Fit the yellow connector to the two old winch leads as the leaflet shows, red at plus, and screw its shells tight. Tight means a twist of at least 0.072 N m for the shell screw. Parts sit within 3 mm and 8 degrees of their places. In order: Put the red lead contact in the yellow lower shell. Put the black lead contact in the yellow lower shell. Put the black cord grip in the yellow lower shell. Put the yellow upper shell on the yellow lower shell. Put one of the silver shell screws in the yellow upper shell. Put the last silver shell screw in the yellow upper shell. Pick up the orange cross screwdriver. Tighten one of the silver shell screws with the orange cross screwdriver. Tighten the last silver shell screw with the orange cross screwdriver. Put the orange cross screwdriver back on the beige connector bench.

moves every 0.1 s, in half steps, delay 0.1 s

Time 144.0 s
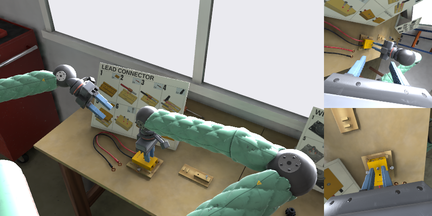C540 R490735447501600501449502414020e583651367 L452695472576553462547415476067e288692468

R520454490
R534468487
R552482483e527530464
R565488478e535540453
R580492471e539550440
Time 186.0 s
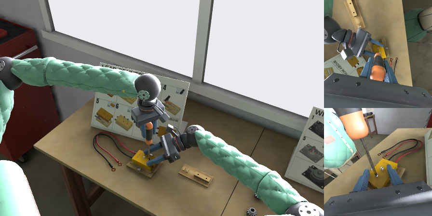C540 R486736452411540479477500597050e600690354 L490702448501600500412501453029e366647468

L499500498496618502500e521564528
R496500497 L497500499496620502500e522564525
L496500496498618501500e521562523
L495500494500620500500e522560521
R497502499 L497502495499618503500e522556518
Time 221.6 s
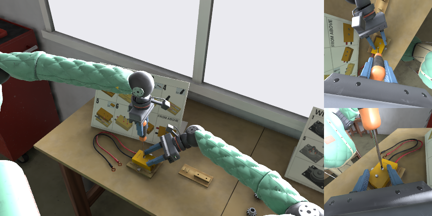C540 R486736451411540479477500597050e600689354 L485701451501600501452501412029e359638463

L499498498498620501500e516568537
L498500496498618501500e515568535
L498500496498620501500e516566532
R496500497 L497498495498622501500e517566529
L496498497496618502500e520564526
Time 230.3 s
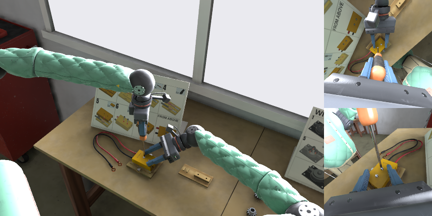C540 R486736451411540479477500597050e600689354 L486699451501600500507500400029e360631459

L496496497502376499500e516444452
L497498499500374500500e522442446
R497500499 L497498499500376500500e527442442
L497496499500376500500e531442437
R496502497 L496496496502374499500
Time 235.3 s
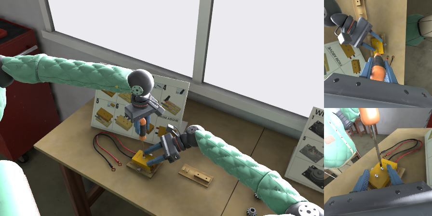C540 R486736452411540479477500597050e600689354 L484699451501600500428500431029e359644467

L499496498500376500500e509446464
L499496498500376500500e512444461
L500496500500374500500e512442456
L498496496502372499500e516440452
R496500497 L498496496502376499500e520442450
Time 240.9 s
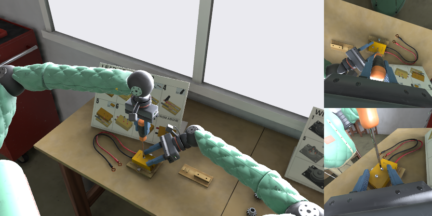C540 R485736451411540479477500597050e600689354 L484700452500600499412500548029e362660475

R499502498 L496494500499380498500e498454479
L499494498500380500500e500452478
L497496495502378499500e503450474
L497498495502378499500e504448471
L498496501500378500500e504448469
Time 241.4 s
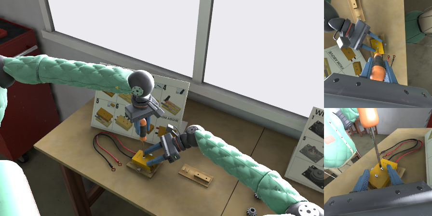C540 R486736451411540479477500597050e600689354 L484700451501600500422501437029e360645468

L500494500500376500500e510446466
L500496500500374500500e512444462
L498496496502376499500e513444460
L498496496502374499500e515442454
R496500497 L498498501500374500500e520442450
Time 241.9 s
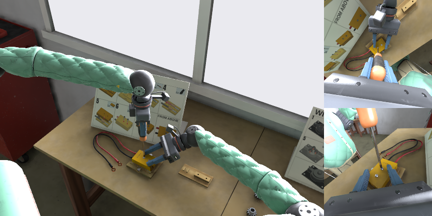C540 R486736451411540479477500597050e600689354 L486700451501600501522501402029e360629457

L498498501500376500500
L498496501500374500500
R497502499 L496496497502372499500e531440437
L496496497502376499500e536440433
L496496500500376500500e540442428
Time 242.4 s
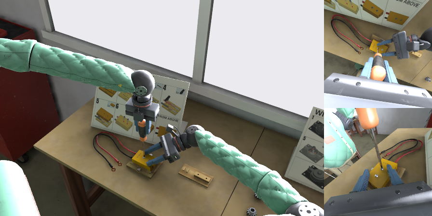C540 R486736452411540479477500597050e600689354 L486700452500600501598500478029e363612442

L496496500500376500500e545450428
L496496500500378500500e549454424
L497496499500414500500e541470448
L498496501500460500500e527492482
Le516506505
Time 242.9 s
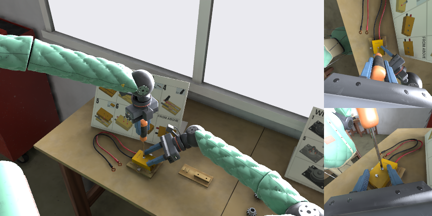C540 R486736451411540479477500597050e600689354 L486700453499600500576501565029e370598422

hold
hold
hold
R498500496 L496492497
L496490497
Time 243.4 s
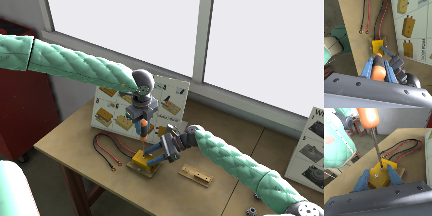C540 R486736452411540479477500597050e600689354 L486700453499600500575501566029e371597421

R496500497 L496490497
hold
hold
R497502499
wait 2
L497498499
L496498500
hold
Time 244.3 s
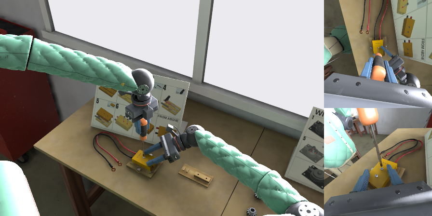C540 R486736452411540479477500597050e600689354 L486699453499600500575501566029e370597421

hold
hold
L500506500500512500500
L500514500500530500500
L500510500500568500500
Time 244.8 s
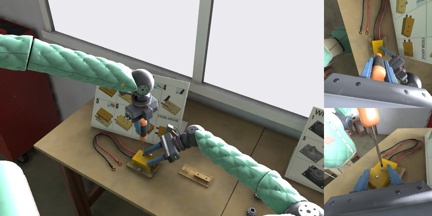C540 R486736452411540479477500597050e600689354 L486700453499600500579501561029e370598422

L499502498500602500500
L497502499499622498500
L496502497499626498500e481576592
L499502498497626499500e487576585
L502502495498626501500e492576578
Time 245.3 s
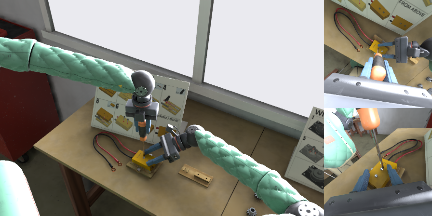C540 R486736452411540479477501597050e600689354 L486701452499600502596501472029e364610439

R498500496 L502504495498626501500e495580574
L496504493499626498500e496580572
L497504495497626499500e494582568
L498504496496628500500e499584565
R496502497 L498504496496628500500e505582558
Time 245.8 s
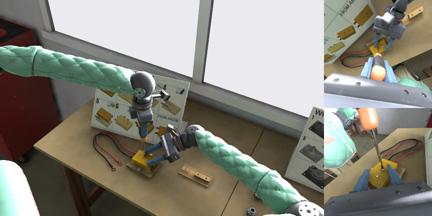C540 R486736452411540479477500597050e600689354 L486701451501600502518502402029e360626455

L497502495496628500500
L495502494497626499500
L494502496497626499500e507578546
L495502494498622501500e508572538
L493502495498624501500e514570536
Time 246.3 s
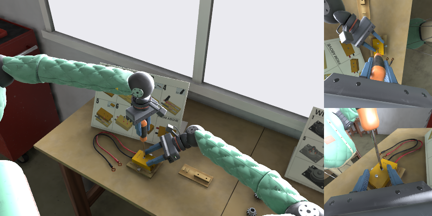C540 R485736452411540479477500597050e600689354 L485701451502600501418502442029e360644467

L495502498496620502500e514568533
R499500498 L497500499496622502500e516570532
L496500497498620501500e518566527
L496500497498622501500e519564524
R496502497 L496500497498618501500e518562522
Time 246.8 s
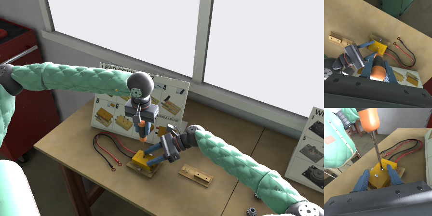C540 R486736452411540479477500597050e600689354 L484701452501600500410501544029e361658474

L495500498498618501500e522560521
L495494498498584501500e518542513
L496486500496528502500e513514503
L497484495499462503500
L499488494501414502500
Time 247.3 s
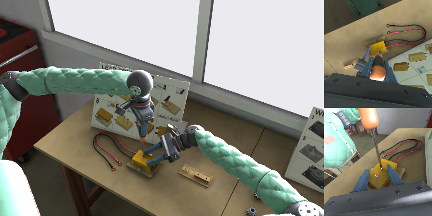C540 R486736452411540479477500597050e600689354 L484700453499600498453501588029e363668477

R496500497 L497494495502390499500e497460486
L496496500499382498500e494456483
L497496499499382498500e495454482
L500496496500382500500e502454481
R499502498 L499496494502380499500e504452478
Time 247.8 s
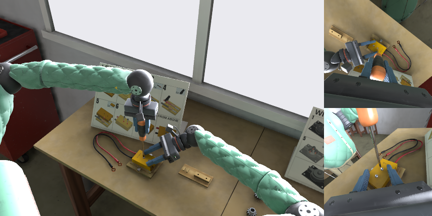C540 R485736452411540479477501597050e600689354 L484699451501600498400501509029e361656473

L501498497500382500500e504454476
L500496500500382500500e504452473
L500496500500378500500e507448470
L498496496502376499500e505446466
L497496499502374499500e506446463
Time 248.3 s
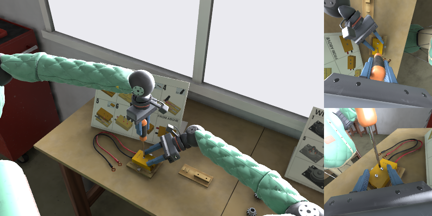C540 R486736452411540479477500597050e600689354 L485700450501600500445500416029e360641465

R496502497 L496494502500376500500e510444462
L498494501500376500500e512444458
L498496501500376500500e515444454
L497496499502376499500e520442450
L496496500502376499500e522442446
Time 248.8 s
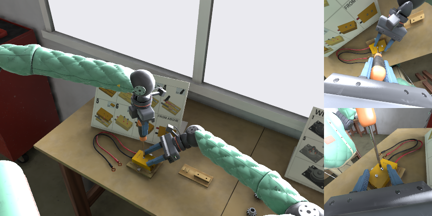C540 R486736451411540479477500597050e600689354 L486700451501600501542500409029e360624453

L496496500500376500500e527442442
R497500499 L496498500500376500500
L496496502500374500500
R496502497 L499496498501376502500e542446427
L496496500500376500500e547446420
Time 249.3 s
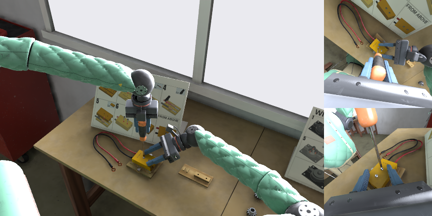C540 R486736452411540479477500597050e600689354 L486700452499600501600501498029e364607436

L496498496502392499500e547456429
L496498497502434499500
L497498499500478500500
L496498502
hold
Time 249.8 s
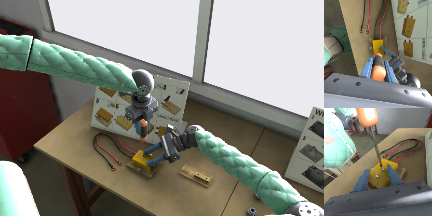C540 R486736451411540479477500597050e600689354 L486700453499600500575501566029e370597421

L497498499500504500500
L500508500500514500500
L501514502500534500500
R497500499 L501510502500574500500
L496502500502608499500
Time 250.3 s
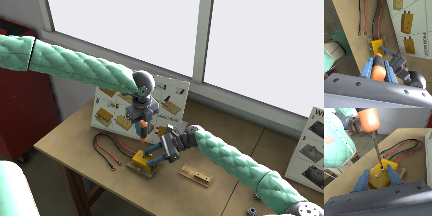C540 R486736451411540479477500597050e600689354 L486701453499600500586501552029e370599424

R497502499 L496502497502624499500e478570590
L496502502499624498500e484572584
L499500498500626500500
L499500498500624500500
L501500497500626500500e497578573
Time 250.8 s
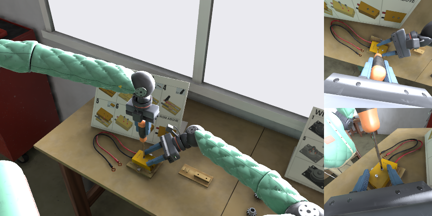C540 R486736452411540479477500597050e600689354 L487702452500600502585501448029e363614444

L502500499498626501500e498580568
L496500497499624498500e500578563
L496500497499626498500e498578559
R497500499 L495500498499626498500e503576555
L496500497500624500500e509574549
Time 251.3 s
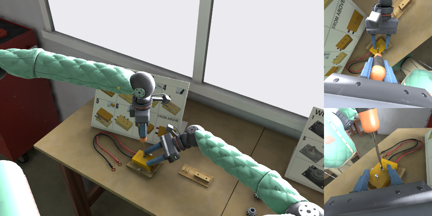C540 R486736451411540479477500597050e600689354 L486702451501600501501501400029e360632459

L496500497500624500500e509574545
R498502496 L497502499500620500500e511570539
L497500499500620500500e512568537
L497500499500618500500e512566532
L496500497500622500500e515564530
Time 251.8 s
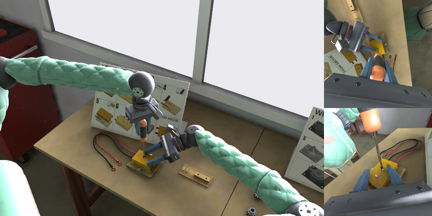C540 R486736451411540479477500597050e600689354 L485702452501600499412500453029e360648469

L496500497500620500500e516564528
L498500496500618500500e517560525
L496500497500622500500e518562522
L497500499500622500500e519558520
L496498500500616500500e518556518
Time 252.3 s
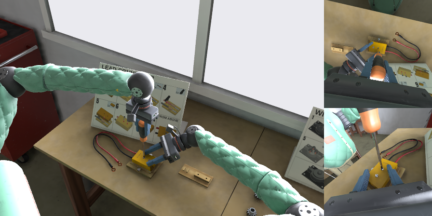C540 R486736451411540479477500597050e600689354 L485702453500600499423501563029e362661475

R496500497 L496494500500578500500e515536512
L496486500500520500500
L497484499501458502500
R496502497 L496490496503412501500
L496496497500386500500e496458484
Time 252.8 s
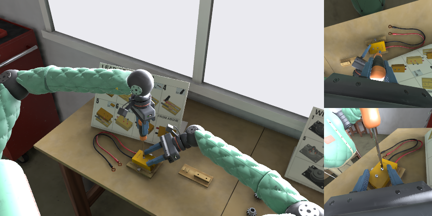C540 R486736451411540479477500597050e600689354 L484700453499600499440501580029e363666477

L495494498499380498500e493452481
L498494496500380500500e496452479
L500496496500380500500e501454479
L500496496502380499500e503454479
L499496498502380499500e502454477
